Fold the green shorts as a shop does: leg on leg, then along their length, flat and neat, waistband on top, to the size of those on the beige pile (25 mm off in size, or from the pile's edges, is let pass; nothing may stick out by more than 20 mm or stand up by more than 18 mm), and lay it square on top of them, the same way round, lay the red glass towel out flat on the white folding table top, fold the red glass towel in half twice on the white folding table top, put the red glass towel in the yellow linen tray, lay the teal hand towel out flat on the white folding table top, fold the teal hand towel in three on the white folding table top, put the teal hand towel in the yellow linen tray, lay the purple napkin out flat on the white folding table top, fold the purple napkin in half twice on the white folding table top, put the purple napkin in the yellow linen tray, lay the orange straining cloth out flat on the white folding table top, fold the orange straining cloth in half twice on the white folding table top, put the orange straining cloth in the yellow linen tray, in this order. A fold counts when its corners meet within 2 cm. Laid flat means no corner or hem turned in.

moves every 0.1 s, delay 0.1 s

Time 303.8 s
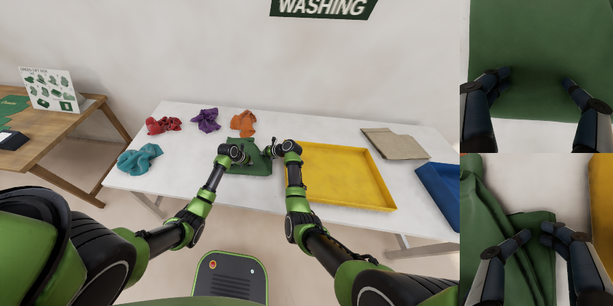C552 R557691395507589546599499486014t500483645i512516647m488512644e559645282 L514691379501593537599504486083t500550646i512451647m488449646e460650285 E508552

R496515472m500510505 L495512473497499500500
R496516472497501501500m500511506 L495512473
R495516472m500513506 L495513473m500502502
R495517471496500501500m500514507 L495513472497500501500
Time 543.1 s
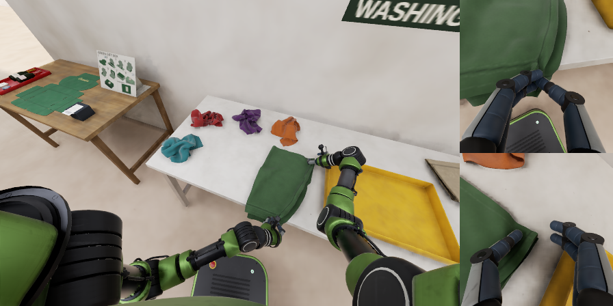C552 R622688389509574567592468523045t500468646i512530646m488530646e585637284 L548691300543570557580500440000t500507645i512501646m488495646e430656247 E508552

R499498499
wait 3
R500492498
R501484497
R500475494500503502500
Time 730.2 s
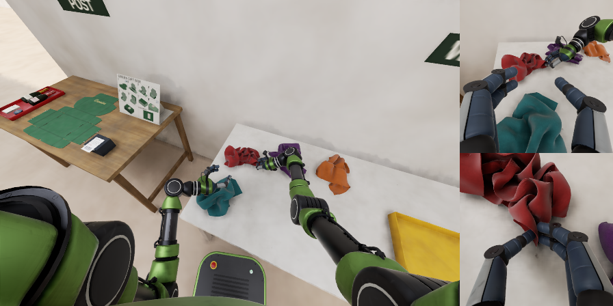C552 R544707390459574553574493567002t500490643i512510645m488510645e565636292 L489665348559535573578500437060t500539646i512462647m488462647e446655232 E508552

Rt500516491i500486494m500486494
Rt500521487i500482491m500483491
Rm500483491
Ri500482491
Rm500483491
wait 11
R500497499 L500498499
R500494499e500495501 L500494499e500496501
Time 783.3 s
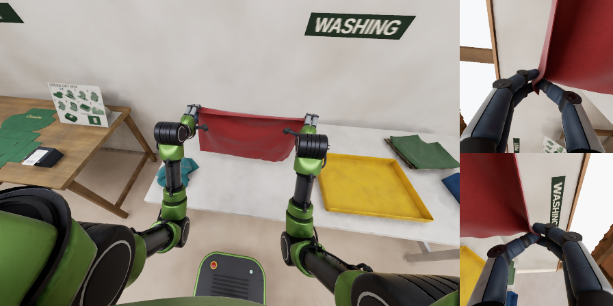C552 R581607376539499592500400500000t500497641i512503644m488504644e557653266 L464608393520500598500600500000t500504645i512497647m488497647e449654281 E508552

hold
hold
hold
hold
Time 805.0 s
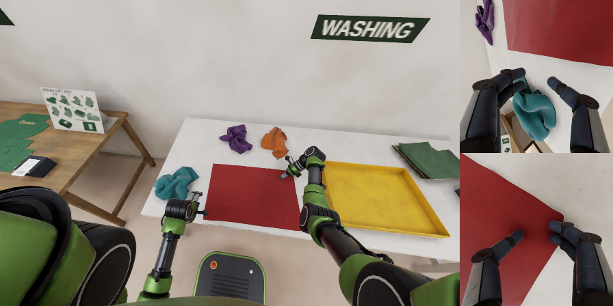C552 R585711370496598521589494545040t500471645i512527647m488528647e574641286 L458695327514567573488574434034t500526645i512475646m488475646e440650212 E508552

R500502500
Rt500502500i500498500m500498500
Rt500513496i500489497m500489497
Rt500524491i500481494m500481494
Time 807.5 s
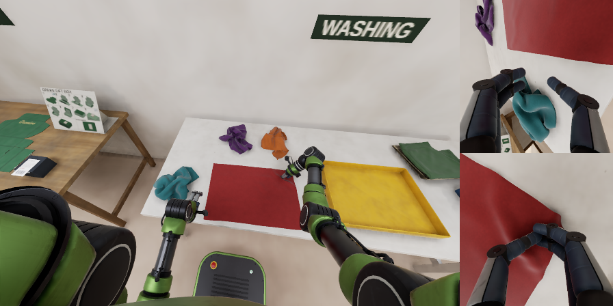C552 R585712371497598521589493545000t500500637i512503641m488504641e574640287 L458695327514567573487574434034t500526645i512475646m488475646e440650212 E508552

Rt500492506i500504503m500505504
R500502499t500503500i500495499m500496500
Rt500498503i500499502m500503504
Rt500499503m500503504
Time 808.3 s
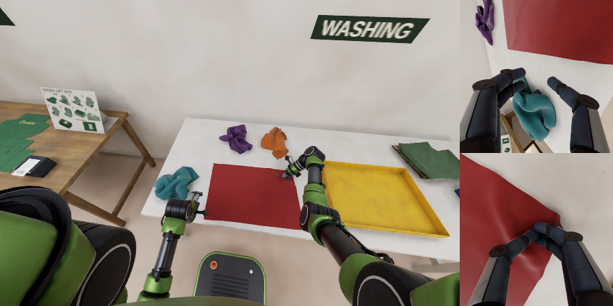C552 R585711373497598521589493545000t500495645i512505647m488504644e574640289 L458695328514567573488574434034t500526645i512475646m488475646e441650214 E508552

Rt500504500m500499502
Rm500498502
Rt500503500
Rt500502499m500499501
R499504499t500514493i500487494m500493497
R500499498t500525484i500478488m500484491
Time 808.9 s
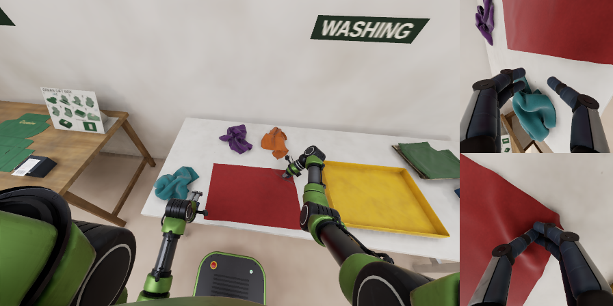C552 R585711374497598521589493546000t500495646i512504648m488502646e574640290 L458695329514567573488574434034t500526645i512475646m488475646e441650214 E508552

R500494498t500532477i500473483m500478486
R500488498m500478487
R500483498t500527480i500476485
R499481498t500521485i500482489m500483490
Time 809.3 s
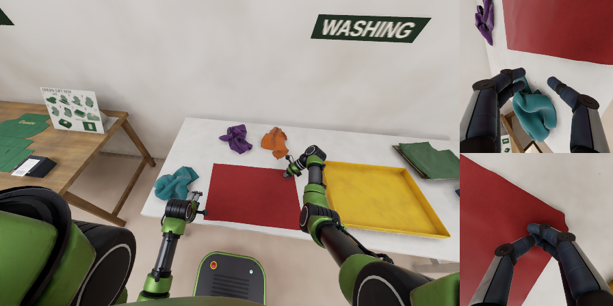C553 R585709370496598521589493545000t500507640i512493642m488496642e574641286 L458695327514567573487574434034t500526645i512475646m488475646e440650212 E508552

R499483499t500517488
R499486499t500486507i500513505m500509505
R500491500
hold
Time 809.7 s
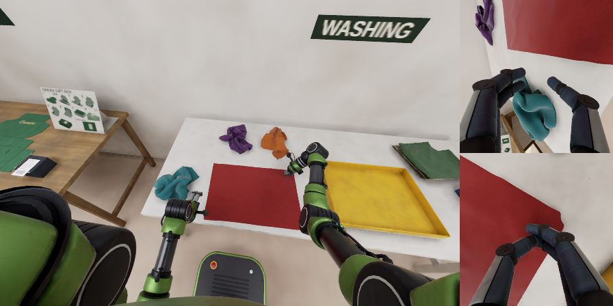C552 R585703373496598521589493545000t500506641i512494643m488497643e573641287 L458695328514567573488574434034t500526645i512475646m488475646e441650213 E508552

R500497499
hold
hold
hold
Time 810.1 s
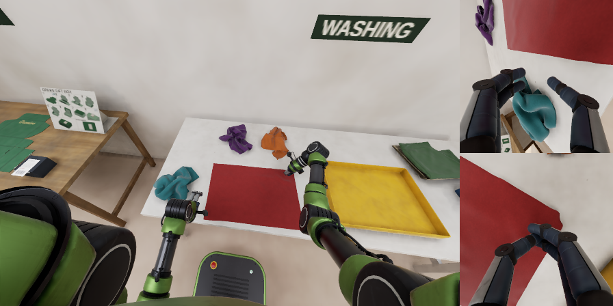C552 R585702370496598521589493545000t500505641i512496643m488497643e573642285 L458695327514567573488574434034t500526645i512475646m488475646e440650212 E508552

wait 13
R500500500500503500500
R500499500499508501500m500508503
R500499501498513501500t500482505i500516504m500515504
R500499501498517501500t500487504i500511503m500510503
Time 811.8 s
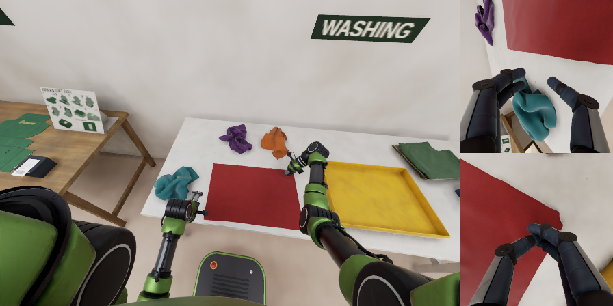C552 R585703371497598521591494542000t500505641i512496643m488497643e573642285 L458695327514567573488574434034t500526645i512475646m488475646e440650212 E508552

R500500502498520501500t500479505i500519504m500518504
R500500501498521502500t500485506i500513505m500512505
R501499502498521502500t500477506i500522505m500520505
R501499501497520502500t500483507i500516506m500514506
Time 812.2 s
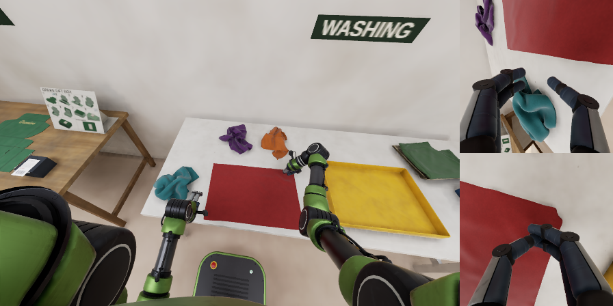C552 R586703371500598519598496521000t500504639i512496641m488497641e573643283 L458695327514567573488574434034t500526645i512475646m488475646e440650212 E508552

R501499501497520501500t500475507i500522506m500523506
R500500501497521501500t500483507i500516507m500515506
R499500501498521501500t500474507i500524507m500523506
R499500500498521502500t500482507i500517507m500516506
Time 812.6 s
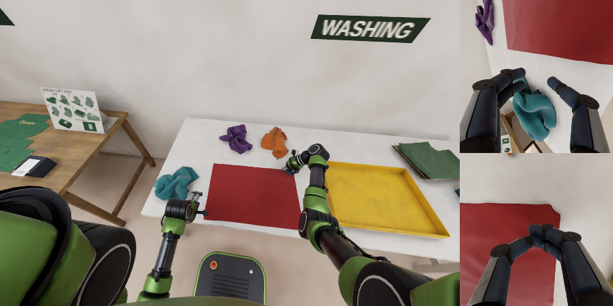C552 R586703372502599514600498496000t500503638i512497640m488498640e573644282 L458695327514567573488574434034t500526645i512475646m488475646e440650212 E508552

R500499500498520502500t500474508i500524507m500524507
R500500500497520502500t500483507i500516506m500514506
R500502500497521501500t500478506i500523506m500515503
R500502500498521501500t500495501i500507501m500504500
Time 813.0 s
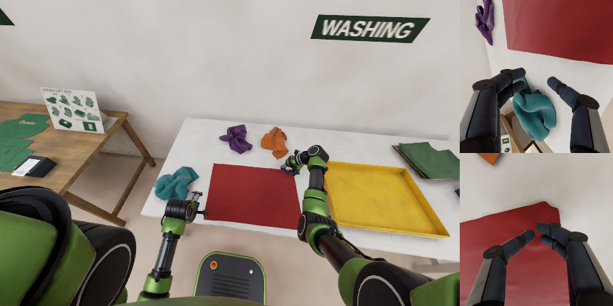C552 R586703372503599511596500471012t500485645i512512645m488516646e572645280 L458695327514567573488574434034t500526645i512475646m488475646e440650212 E508552

R500503499498521501500t500489500i500512500m500511500
R499504499498520501500t500497500i500503500m500503500
R499506499498520502500t500490500i500510500m500510500
R499507499498521501500t500497500i500504500m500503500
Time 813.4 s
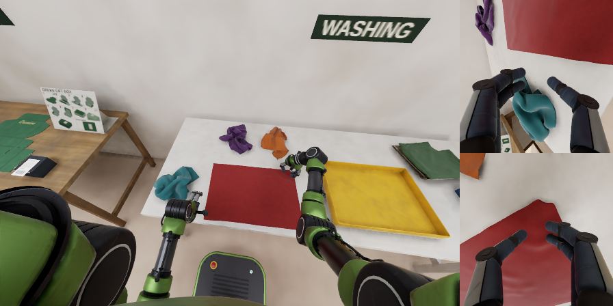C552 R586704372504600506585500448032t500475646i512524646m488524647e570647278 L458695327514567573488574434034t500526645i512475646m488475646e440650212 E508552

R500507500498521501500t500489500i500511500m500511500
R500507500498520501500t500497500i500503500m500503500
R500506499498517501500t500490500i500510500m500511500
R499505499499513501500t500490500i500511500m500511500
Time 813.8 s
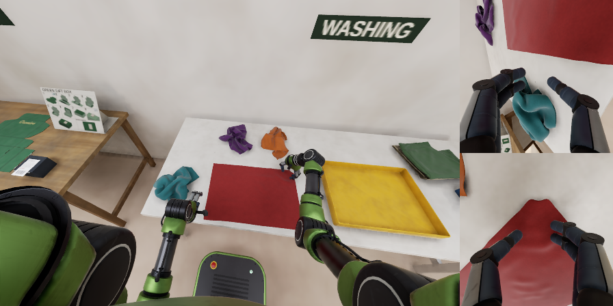C552 R586707372503600502570500428047t500467646i512531647m488531647e569648276 L458695327514567573488574434034t500526645i512475646m488475646e440650212 E508552

R499503499499508501500i500510500m500510500
hold
R500500499500501500500
hold
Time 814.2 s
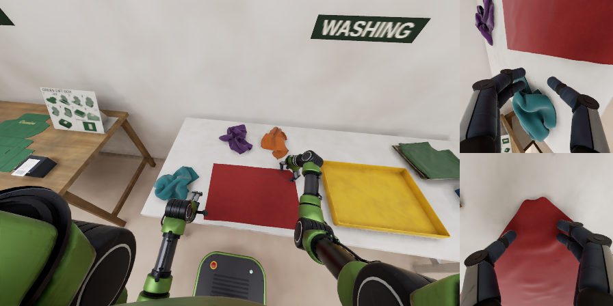C552 R586709372502600500560499420066t500458646i512541647m488541647e569648276 L458695327514567573488574434034t500526645i512475646m488475646e440650212 E508552

R500499499
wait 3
R500498499
hold
hold
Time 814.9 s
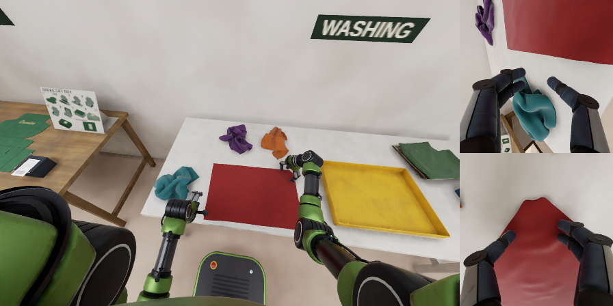C552 R586708372502600501560499420067t500457646i512542647m488542647e569648276 L458695327514567573488574434034t500526645i512475646m488475646e440650212 E508552

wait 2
R499501499
R499502499
R500503499
R500504499
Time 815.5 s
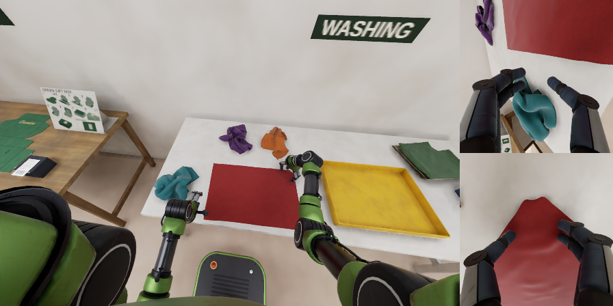C552 R586709372502600501560499420067t500457646i512542647m488542647e568648275 L458695327514567573488574434034t500526645i512475646m488475646e440650212 E508552

R500505500
R500506499
R500506499
R500506499
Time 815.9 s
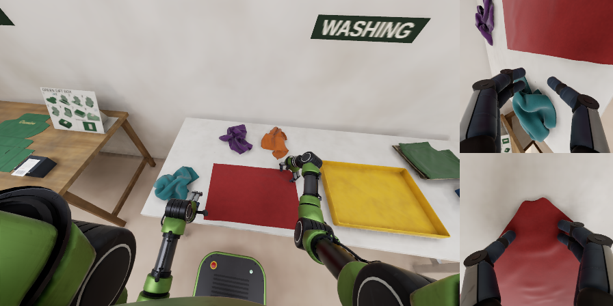C552 R586711372502600501560499420067t500457646i512542647m488542647e569648276 L458695327514567573488574434034t500526645i512475646m488475646e440650212 E508552

R500499499
hold
hold
hold
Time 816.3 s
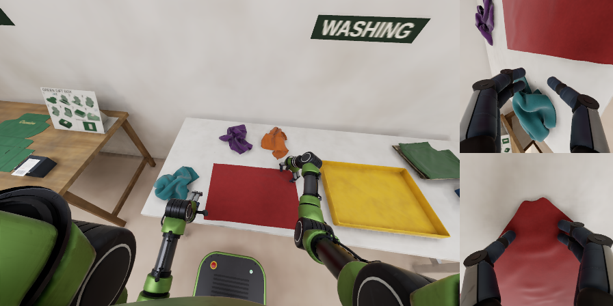C552 R586711374502600501561499421067t500457646i512542647m488542647e569648278 L458695328514567573488574434034t500526645i512475646m488475646e441650214 E508552

Rt500499500
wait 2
R500500500
R500502500
R500503499
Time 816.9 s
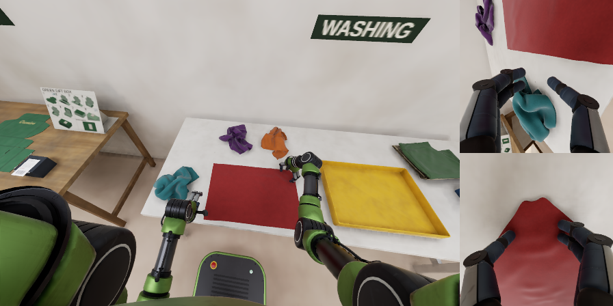C552 R586711374502600501561499421068t500457646i512542647m488542647e569648278 L458695328514567573488574434034t500526645i512475646m488475646e441650213 E508552

hold
hold
hold
Rt500501500
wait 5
R500503499t500513498i500491499m500490499
Rt500524496i500482498m500482498
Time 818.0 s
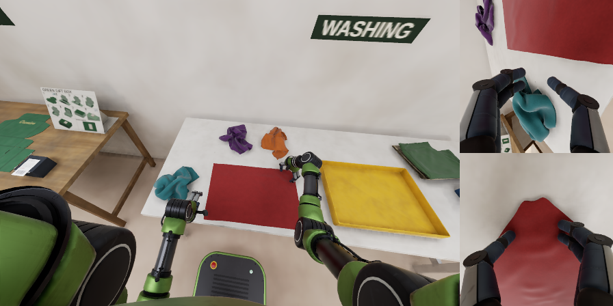C552 R586711374502600501561499421068t500457645i512542646m488542646e569647278 L458695328514567573488574434034t500526645i512475646m488475646e441650214 E508552

Rt500531492i500475496m500475496
R499503499i500479496m500479496
R499502499t500511498i500487498m500487498
R499501499t500501503i500495501m500495501
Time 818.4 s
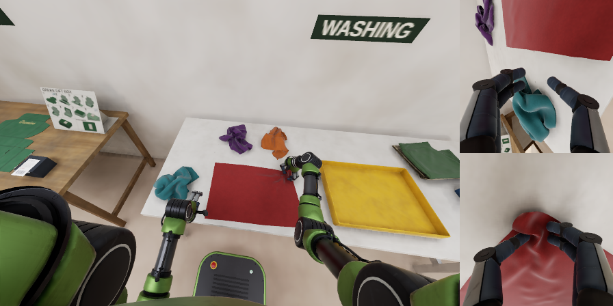C552 R586712374502600500561499421019t500485639i512521643m488521643e569647278 L458695328514567573488574434034t500526645i512475646m488475646e441650214 E508552

R500501499t500496504i500500502m500499502
R500502499t500496504m500501503
R500503499t500496502i500502502
Rt500496502m500502502
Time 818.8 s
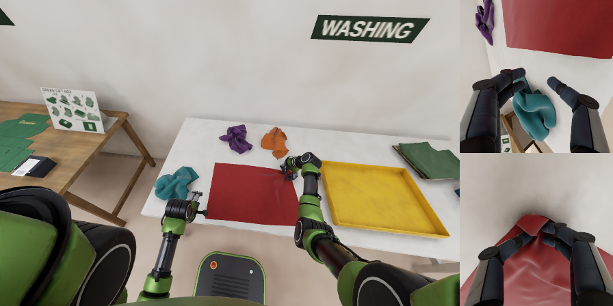C552 R586712374502600501561499421014t500485642i512516644m488517644e569647278 L458695328514567573488574434034t500526645i512475646m488475646e441650214 E508552

hold
Rt500496502i500502502
Rt500493502i500506502m500506502
R500503498t500486502i500513502m500512502
Rt500483502i500516501m500516502
Rt500484502i500516501m500516502
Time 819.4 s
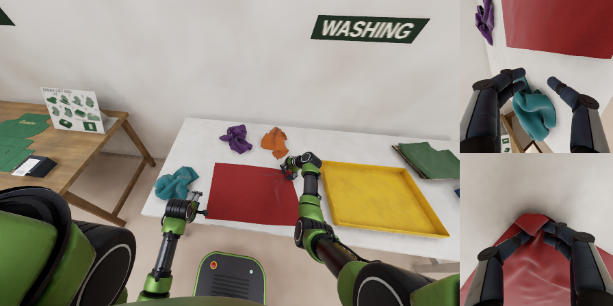C552 R586711375502600501561499421022t500480644i512519645m488519645e569647279 L458695329514567573488574434034t500526645i512475646m488475646e441650214 E508552

Rt500487501i500514501m500514501
R500504498t500490501i500510501m500512501
Rt500492501i500508501m500510501
R500503498t500497501i500503501m500504501
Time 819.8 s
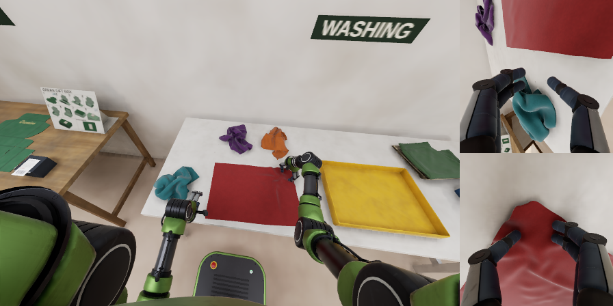C552 R586711375502600501561500421051t500465645i512534646m488533646e569647279 L458695328514567573488574434034t500526645i512475646m488475646e441650214 E508552

Rt500513498i500490499m500490499
Rt500526493i500480496m500479496
Rt500534487i500473492m500472492
Rt500529488i500475493m500474493
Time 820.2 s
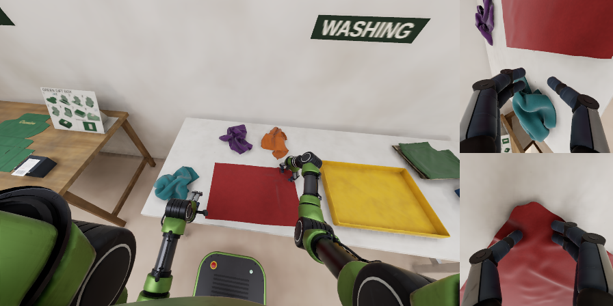C552 R586711375502600501561499421037t500474644i512528646m488528645e569647278 L458695328514567573488574434034t500526645i512475646m488475646e441650214 E508552

R499501499t500514496i500486497m500485497
R499500499t500500503i500496501m500496501
R499502499t500494506i500501503m500501503
Rt500493506i500502503m500502503
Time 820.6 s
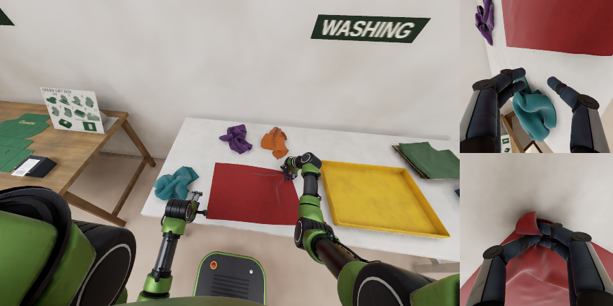C552 R586712372502600501560499420000t500497636i512509642m488509642e569648276 L458695327514567573488574434034t500526645i512475646m488475646e440650212 E508552

R500503499t500492505i500504503m500503503
Rt500495504m500504503
Rt500496503
Rt500496502i500504502m500504502
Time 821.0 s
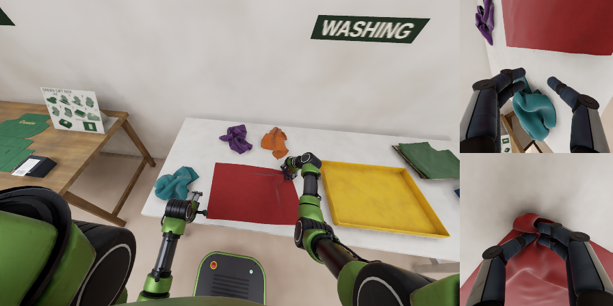C552 R586712375502600501561499421002t500490642i512510644m488509644e569647278 L458695328514567573488574434034t500526645i512475646m488475646e441650214 E508552

Rt500492502i500507502m500507502
R500504498t500487503i500511503m500512503
R500503498t500485503i500514503m500514503
Rt500486502i500513502m500514502
Rt500488502i500512502m500513502
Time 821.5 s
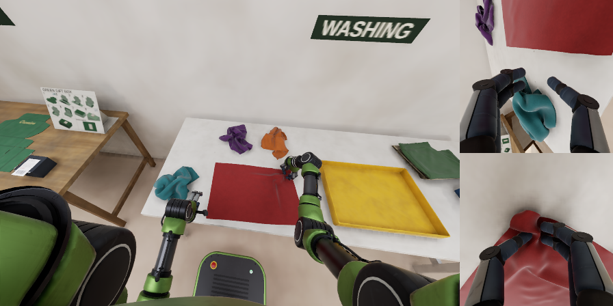C552 R586711375502600501561500421016t500483644i512516645m488516645e569647279 L458695328514567573488574434034t500526645i512475646m488475646e441650214 E508552

Rt500490502i500510501m500511502
R500504498t500492502i500508501m500509502
Rt500497501i500503501m500504501
R500504498t500512497i500490498m500491498
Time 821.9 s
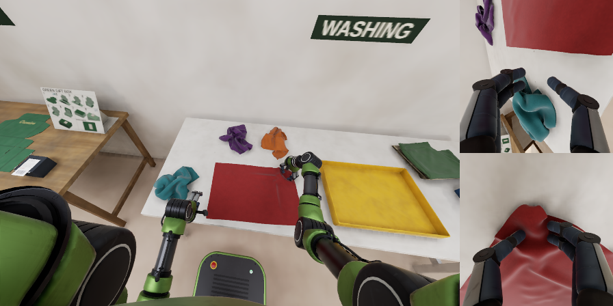C552 R586711375502600501561500421035t500473645i512526646m488525646e569647279 L458695328514567573488574434034t500526645i512475646m488475646e441650214 E508552

R500503498t500525491i500479494m500481494
Rt500532485i500473490m500475491
R500502498t500525487i500478492m500479492
Rt500512495i500487496m500487496
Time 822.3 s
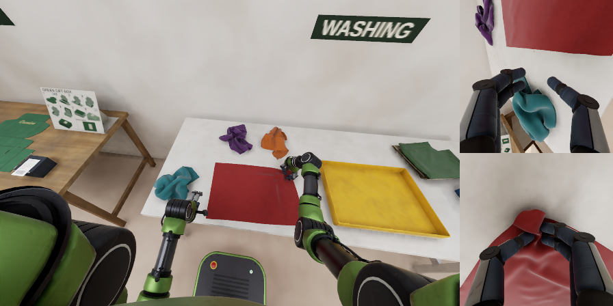C552 R586712374502600501561499421000t500493638i512511642m488511642e569647278 L458695328514567573488574434034t500526645i512475646m488475646e441650214 E508552

R499501498t500504501i500493500m500494500
R499502499t500500503i500498501m500498501
Rt500497504i500500502m500500502
Rt500495504i500501502m500501502
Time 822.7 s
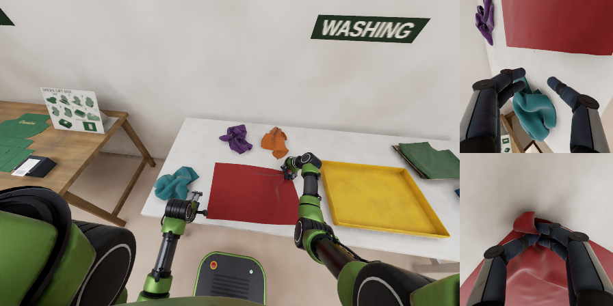C552 R586712374502600501561499421000t500496639i512508643m488508643e569648278 L458695328514567573488574434034t500526645i512475646m488475646e441650214 E508552

R500503499t500495504i500502502m500502502
R500504499t500494503i500504502m500504502
R500504499t500492503i500507503m500507503
Rt500490503i500508503m500508503
R500503498t500490503i500509503m500508503
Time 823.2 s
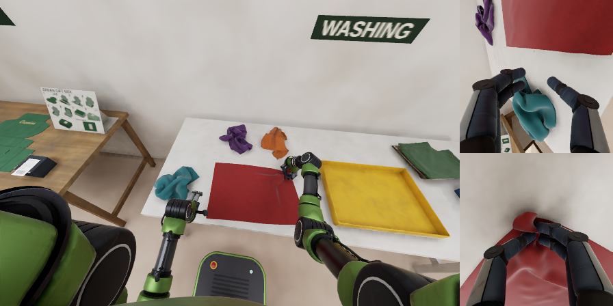C552 R586712375502600501561500421002t500490643i512509644m488510644e569647279 L458695329514567573488574434034t500526645i512475646m488475646e441650214 E508552

Rt500491503i500509502m500509503
Rt500495502i500504502m500505502
Rt500506498i500495499m500496499
R500504498t500516493i500486495m500487496
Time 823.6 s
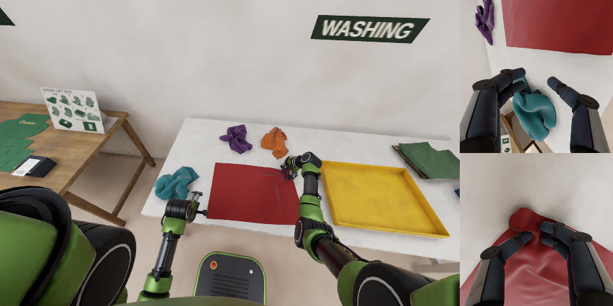C552 R586711375502600501561500421012t500485644i512514646m488514645e569647278 L458695328514567573488574434034t500526645i512475646m488475646e441650214 E508552

Rt500526486i500479490m500480491
R500502499t500522487i500481491m500482492
Rt500519489i500483492m500484493
R499501498
